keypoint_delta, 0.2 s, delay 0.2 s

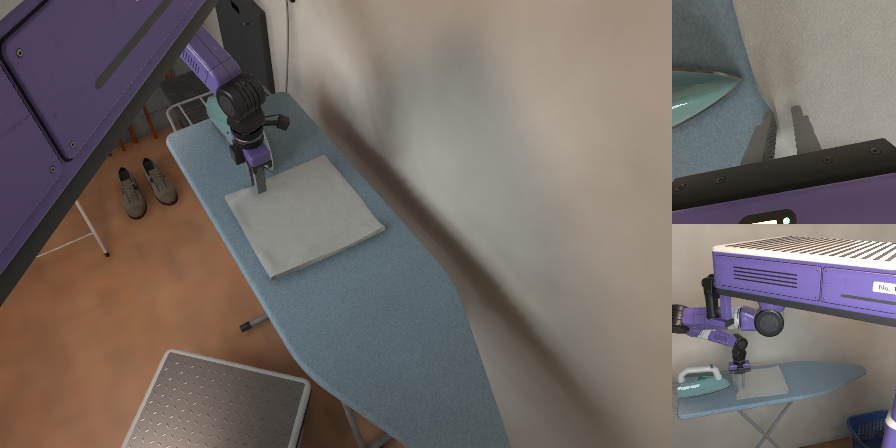R -194 905 815, 0 100 1, 52 1 -85, 22. Camera 1814, -1 79 61, 100 1 0

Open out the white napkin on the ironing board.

R464489475488501507502501484
